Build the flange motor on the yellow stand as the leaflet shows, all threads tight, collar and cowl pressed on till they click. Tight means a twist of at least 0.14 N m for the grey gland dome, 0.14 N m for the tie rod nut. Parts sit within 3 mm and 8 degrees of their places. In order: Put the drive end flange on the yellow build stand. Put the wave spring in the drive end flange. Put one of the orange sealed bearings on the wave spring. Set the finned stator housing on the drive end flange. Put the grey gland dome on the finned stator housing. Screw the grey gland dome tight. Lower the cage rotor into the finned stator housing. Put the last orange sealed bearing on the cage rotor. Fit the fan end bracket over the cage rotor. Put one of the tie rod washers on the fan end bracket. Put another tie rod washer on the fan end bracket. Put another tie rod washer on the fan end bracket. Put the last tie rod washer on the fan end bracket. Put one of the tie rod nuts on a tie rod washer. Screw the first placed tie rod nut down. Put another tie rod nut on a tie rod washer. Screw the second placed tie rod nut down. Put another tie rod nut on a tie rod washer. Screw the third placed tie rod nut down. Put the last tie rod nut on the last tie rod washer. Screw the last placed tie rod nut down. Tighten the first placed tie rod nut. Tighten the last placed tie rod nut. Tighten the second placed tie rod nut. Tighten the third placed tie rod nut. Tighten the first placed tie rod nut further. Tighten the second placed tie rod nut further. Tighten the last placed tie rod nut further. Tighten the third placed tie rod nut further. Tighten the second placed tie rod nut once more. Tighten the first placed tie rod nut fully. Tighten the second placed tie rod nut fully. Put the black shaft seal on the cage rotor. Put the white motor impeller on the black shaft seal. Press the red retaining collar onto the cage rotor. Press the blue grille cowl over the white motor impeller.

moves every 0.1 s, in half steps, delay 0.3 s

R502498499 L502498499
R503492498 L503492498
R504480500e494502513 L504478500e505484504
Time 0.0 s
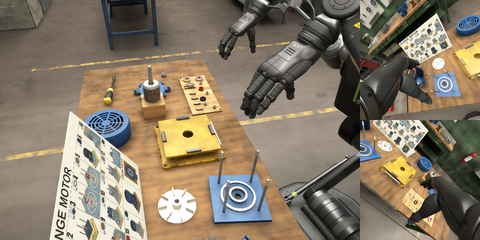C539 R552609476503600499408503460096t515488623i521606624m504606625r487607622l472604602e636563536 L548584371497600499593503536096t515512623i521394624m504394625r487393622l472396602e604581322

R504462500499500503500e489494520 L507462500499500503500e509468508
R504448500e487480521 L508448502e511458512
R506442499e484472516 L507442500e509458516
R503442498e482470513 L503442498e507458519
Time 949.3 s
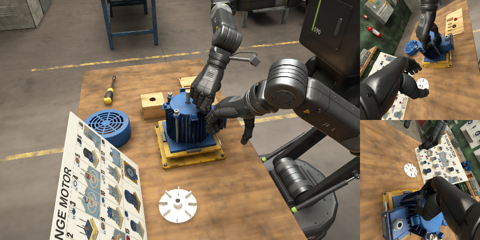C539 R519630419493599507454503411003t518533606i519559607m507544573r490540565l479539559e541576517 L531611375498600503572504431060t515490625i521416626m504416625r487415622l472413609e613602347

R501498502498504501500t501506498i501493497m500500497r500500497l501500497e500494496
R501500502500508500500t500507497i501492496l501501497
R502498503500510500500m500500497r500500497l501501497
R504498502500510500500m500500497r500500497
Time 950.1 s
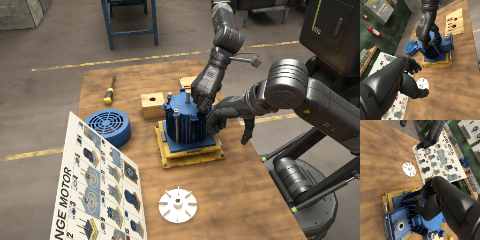C539 R519630419493599508448503414001t517535605i518559608m506544569r491540561l479540555e541575516 L531611375498600503572504431060t515490625i521416626m504416625r487415622l472413609e613602347

Rt502508496i502491495m500500497l500501498
R502498503500504500500t502510495i502489494
R502498503500508500500m500501498r500501499l500501499
R505498504500510500500
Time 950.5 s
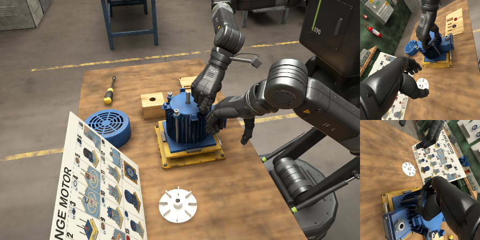C539 R519630419493599508448503414001t517535605i519559608m506544565r490541557l478541552e541575516 L531611375497600503572504431060t515490625i521416626m504416625r487415622l472413609e613602347

R503500505500510500500r500502499
R503500505
hold
R503500505500502500500
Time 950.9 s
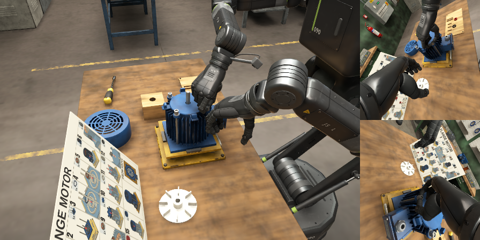C539 R519630419494599508444503417002t517535605i519559608m506545563r490542556l478542551e542575516 L531611375498600503572504431060t515490625i521416626m504416625r487415622l472413609e613602347

hold
hold
R503500505500504500500t502512494i502486493
R503500505500508500500t503514493i503485492
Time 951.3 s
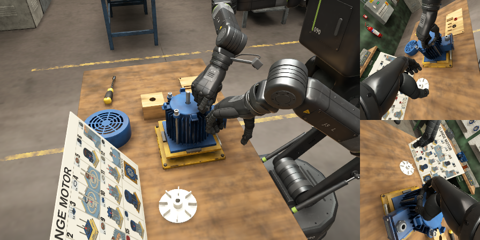C539 R519630419494600508442503418001t517536605i518559608m506545563r490543556l478542551e542575515 L531611375498600503572504431060t515490625i521416626m504416625r487415622l472413609e613602347

R503500505500510500500t503514492i503485491
R501502506501510502500t502513493i503486492
hold
R497512506502504499500t501508497i502491497
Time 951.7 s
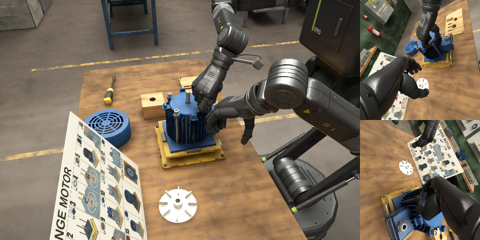C539 R520629418494600507440502420000t517537605i519557607m507545563r490543556l478542551e542575515 L531611375497600503572504431060t515490625i521416626m504416625r487415622l472413609e613601347

Rt499495504i499502504m500499511r500497510l501497508
Rt499498504i499499503
R498512508t499493504i498508503m500499506r500499506l500499504
R498508508t500490503i498513503m500500502r500500502l500500502
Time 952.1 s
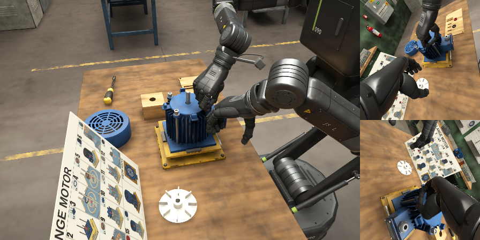C539 R520629418494600507437502423000t518541602i520552604m506545563r490543556l478542551e542575514 L532611375497600503572504431060t515490625i521416626m504416625r487415622l472413609e613602347

R497502506t500489503i498515503m500500502r500500501
R498498504t500489504i498513504r500500502
R499494503i498510503
R501488502t500498501i500502501
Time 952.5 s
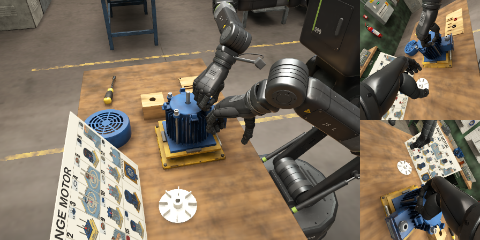C539 R520628419494600508437502423003t518534605i519560605m506543573r490540565l479539559e542574514 L532611375497600503572504431060t515490625i521416626m504416625r487415622l472413609e613602347

R503486501i500498500
hold
R502496503i500498499
hold
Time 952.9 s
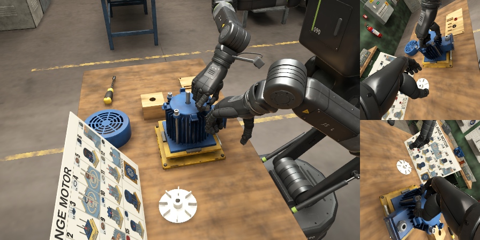C539 R519627419494599508436503423013t518528607i517568608m506543574r490540566l479539559e542574514 L531611375498600503572504431060t515490625i521416626m504416625r487415622l472413609e613602347

hold
Ri500499500
hold
hold
R501498502500492500500
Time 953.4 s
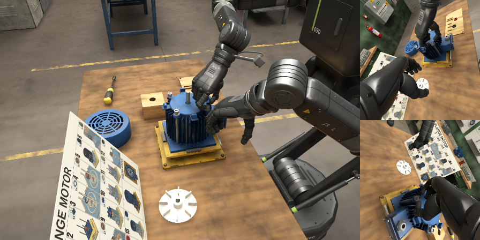C539 R519627419494599508436503423011t518529607i517565608m506543574r490540566l479539559e542574514 L531611375498600503572504431060t515490625i521416626m504416625r487415622l472413609e613602347

R501500502500484500500
R499500503500476500500
R499500503500474500500
R499500503500476500500e499496510
R499500503500482500500
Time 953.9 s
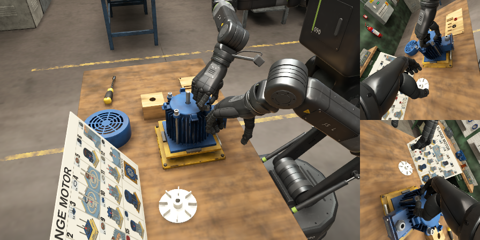C539 R519627419494599508442503418011t518529607i517565608m506543574r490540566l479539559e542574515 L531611375497600503572504431060t515490625i521416626m504416625r487415622l472413609e613602347

R499498503498490501500
hold
hold
hold
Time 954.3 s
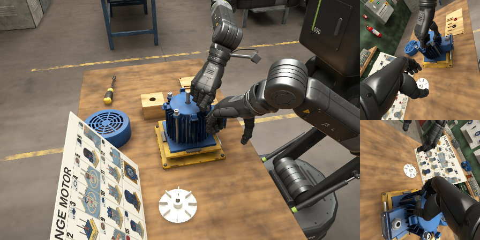C539 R519628419492599507456503410011t518529607i517565608m506543574r490540566l479539559e541574517 L531611375497600503572504431060t515490625i521416626m504416625r487415622l472413609e613602347

R503506501500502500500
R503510501500504500500
R504508502500504500500
R502500503500504500500
hold
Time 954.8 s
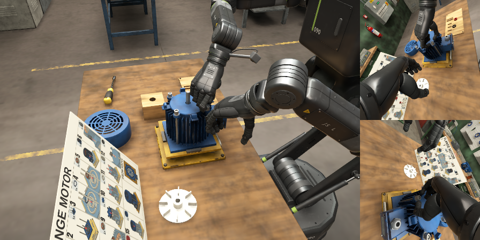C539 R519628419492599507456503410011t518529607i517565608m506543574r490540566l479539559e541574517 L531611375497600503572504431060t515490625i521416626m504416625r487415622l472413609e613602347

hold
hold
hold
hold
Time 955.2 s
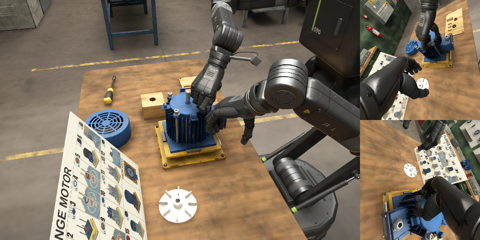C539 R519629419493599507453503412011t518529607i517565608m506543574r490540566l479539559e541575517 L531611375497600503572504431060t515490625i521416626m504416625r487415622l472413609e613602347

R502500503
R502504503
hold
hold
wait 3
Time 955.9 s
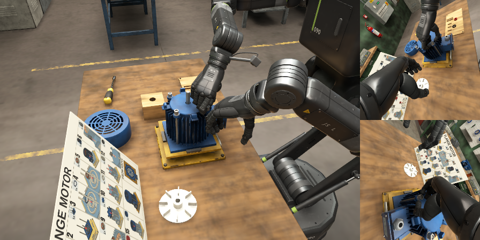C539 R519630419493599507453503412011t518529607i517565608m506543574r490540566l479539559e541575517 L531611375497600503572504431060t515490625i521416626m504416625r487415622l472413609e613602347

R499496503500502500500t500505500i501495500
hold
Ri501495500
Ri500498500
R502498503500502500500t500501500
Rt500498499i500498499
Rt500500498i500496498m500500497r500500498l500500498
Rt500503498i501495498r500500497l501500497
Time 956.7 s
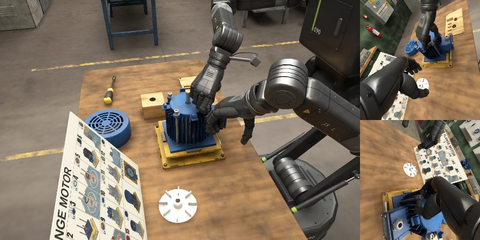C539 R519630419493599507452503412003t518533607i518560608m506543574r490540566l479539559e541575517 L531611375498600503572504431060t515490625i521416626m504416625r487415622l472413609e613602347

Ri501495498m500500497r500500497l501501497
R502498503i501495498m500500497r500500497l501501497
Rt500503499i501494498m500500497r500500497
R502500503500504500500t500505498i501492496m500500497r500500497l500500498
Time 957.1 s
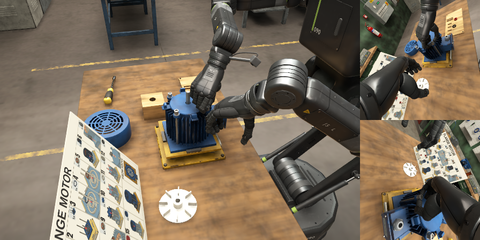C539 R519630419493599508452503413002t518534605i518559608m507543572r490540564l479539557e541575517 L531611375498600503572504431060t515490625i521416626m504416625r487415622l472413609e613602347

R502500503500508500500m500500497r500500497l500500498
R502502503500510500500t500506498i501491496m500500497r500500497l500501498
R502502503500510500500t501506498m500500497l501501498
R502502503m500500497r499501498l501501498
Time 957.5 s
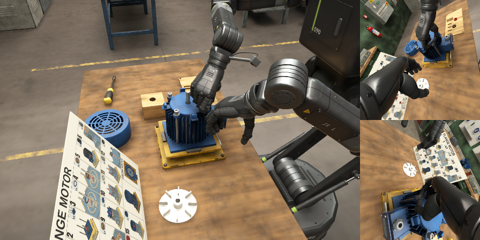C539 R519630419493599508451503413001t518535605i519559608m507543569r490540561l479540555e541575516 L531611375497600503572504431060t515490625i521416626m504416625r487415622l472413609e613602347

Rt501507497i501492496l500501498
Rm499501498r499501498
Rr500501499
Rm500501498r500501499
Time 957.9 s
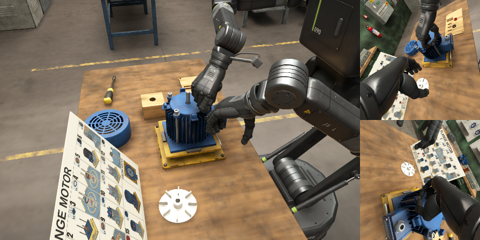C539 R519629418494600508446503416000t517535605i519556607m507544565r490541558l478541552e542575515 L532611375497600503572504431060t515490625i521416626m504416625r487415622l472413609e613602347

Rr500502499
Rm500500499
R497506506500502500500
hold
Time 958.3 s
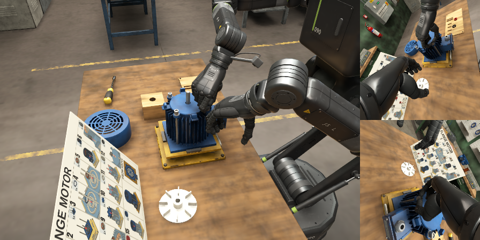C539 R519629418494599508446503416001t517535605i518557608m507545563r490542556l477542551e542575515 L531611375497600503572504431060t515490625i521416626m504416625r487415622l472413609e613602347

Rt501510496i502490495
R498506508500504500500t501510495
R497506506500508500500t501511495i502489495
R497508506500508500500
R497506506502508499500
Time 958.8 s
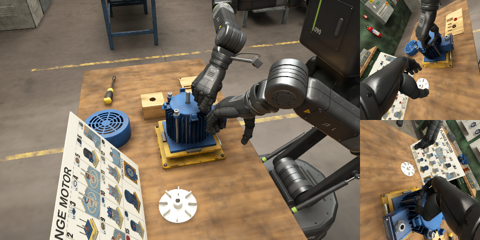C539 R519629418494600508445503416001t517535606i519557607m507545563r490543556l478542551e542575515 L532611375497600503572504431060t515490625i521416626m504416625r487415622l472413609e613602347

hold
hold
R497508506500504500500
R496508509500506500500t502513493i502487493
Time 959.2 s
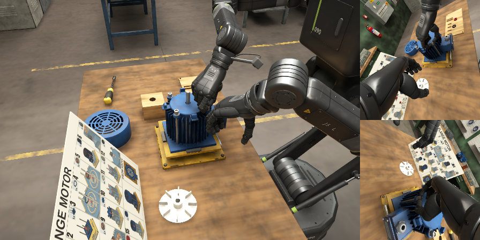C539 R519629418494600508442503419002t517534606i518557608m507545563r490543556l478542551e542575514 L532611375497600503572504431060t515490625i521416626m504416625r487415622l472413609e613602347

R496508509500508500500t502514493
R498508508502508499500i501487493
R500508507502506499500
hold
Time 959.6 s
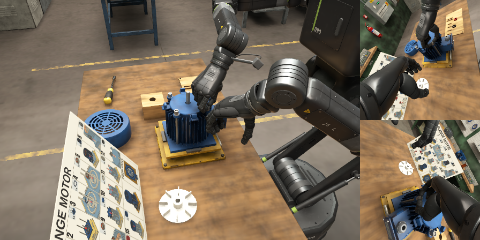C539 R519629419494600508440503420001t518534606i522557608m507545563r490543556l478542551e542575514 L532611375497600503572504431060t515490625i521416626m504416625r487415622l472413609e613602347

hold
hold
R498508508502504499500t504515492i501485491
R498508508502508499500i501484490
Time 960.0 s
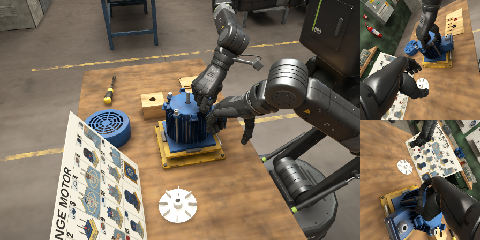C539 R519630419494600508437503422002t516535606i521557608m507545563r490543556l478542551e542575514 L532611375497600503572504431060t515490625i521416626m504416625r487415622l472413609e613602347

R498508508502510499500t504516492
R496508509501508502500
hold
R496508509502504499500
hold
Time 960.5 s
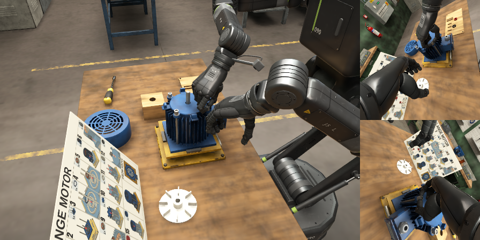C539 R519630418495600508435503424002t515534606i518558609m507545563r490543556l478542551e542575513 L532611375497600503572504431060t515490625i521416626m504416625r487415622l472413609e613602347

hold
R495506512502506499500t506516491
R495506512502508499500t506517491
R495506512503508501500i504483489
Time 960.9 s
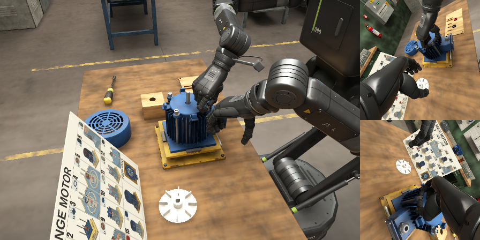C539 R519630418495600508434503425002t515534606i518558609m507545563r490543556l478542551e542576513 L532611375497600503572504431060t515490625i521416626m504416625r487415622l472413609e613602347

R498506508500508500500
hold
hold
Rt501515493
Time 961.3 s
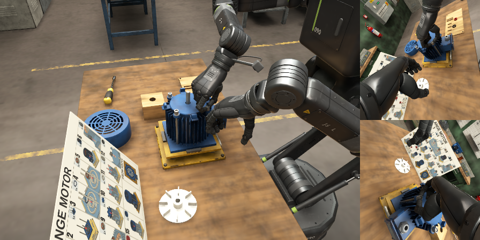C539 R519630419495600508432503427002t518534605i518558609m507545563r490543556l478542551e542575513 L531611375497600503572504431060t515490625i521416626m504416625r487415622l472413609e613602347

hold
Rt500506498i503487493
Rt500506498
hold
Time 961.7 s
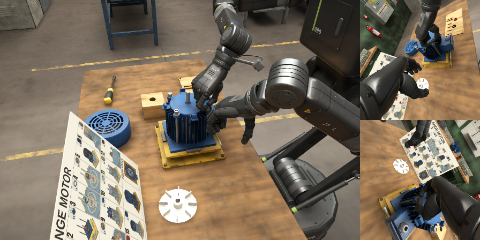C539 R518629418495600508430502428000t519543601i519554606m507545563r490543556l477542551e542575512 L532611375497600503572504431060t515490625i521416626m504416625r487415622l472413609e613602347

R500510507t500501500i502492496m500499503r500499502l501500501
R498506504t499493505i500503500m500498507r500499504l501499503
R497500502t498487506i498510502m500499507r500497508l501498507
R499498503t498486506i498511502m500500506r500499505l500498504
R502496503t498485506i498508501m500500506
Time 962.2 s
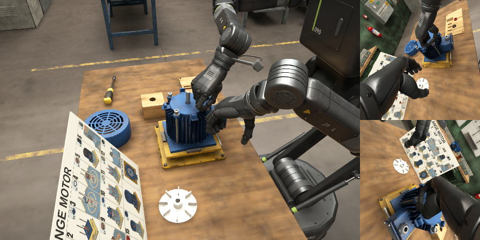C539 R518629418495600508430503429000t520543601i520554606m507544564r490543557l478542551e542575512 L531611375497600503572504431060t515490625i521416626m504416625r487415622l472413609e613602347

R504496502t498487504r500500502l500500502
Rt498490503i499501500
Rt499496501r500500502
Rt501503499r500500502l501500501
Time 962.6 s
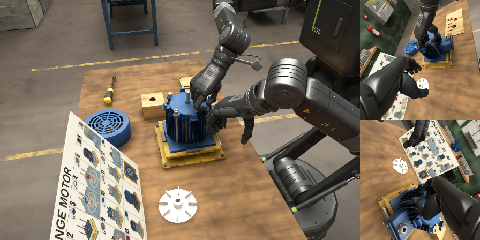C539 R518628418496600509430503429008t518531605i518565608m507543573r490541563l478539556e542575512 L531611375498600503572504431060t515490625i521416626m504416625r487415622l472413609e613602347

Rt501505499l501500501
Rr500499501
hold
hold
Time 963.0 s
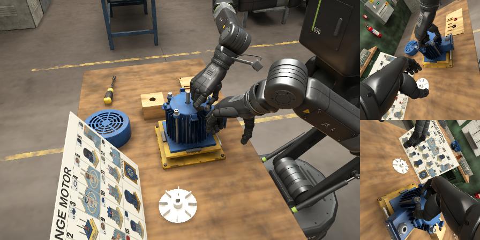C539 R518628418496600509430503429014t517526607i517565608m507543574r490541565l479540559e542575511 L531611375497600503572504431060t515490625i521416626m504416625r487415622l472413609e613602347

R501472502l500499501e500478496
R501450502
R493440508501496502500
R482454517500490500500
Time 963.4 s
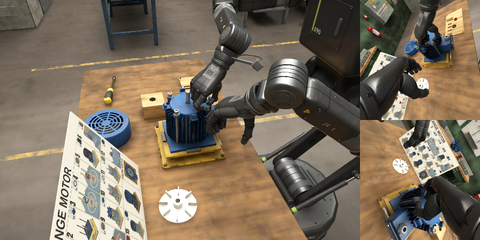C539 R518628418496600509430503429011t517528607i517565608m507543574r490540566l479540559e542575511 L531611375497600503572504431060t515490625i521416626m504416625r487415622l472413609e613602347

R456474532500478500500
R434490545500468500500
R416496562500460500500
R409494571500456500500
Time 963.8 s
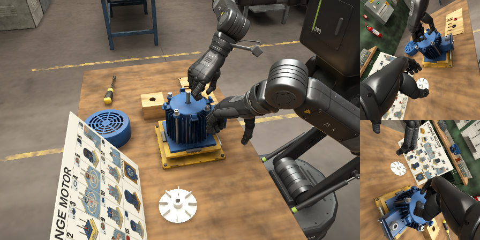C539 R514617421494599509436503423011t517528607i517565608m507543574r490540566l479539560e541569515 L532611375497600503572504431060t515490625i521416626m504416625r487415622l472413609e613601347

R417496564498458501500
R430500552498464501500
R454518533501476502500
R476538518501488502500
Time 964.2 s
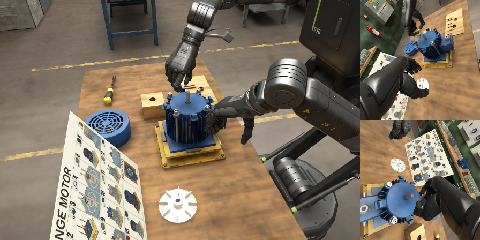C539 R498617432493599507457504410011t517528607i517565608m507543574r490540566l479539560e541570524 L531611375498600503572504431060t515490625i521416626m504416625r487415622l472413609e613601347

R492548507e502522499
R497544506
R500524504
hold
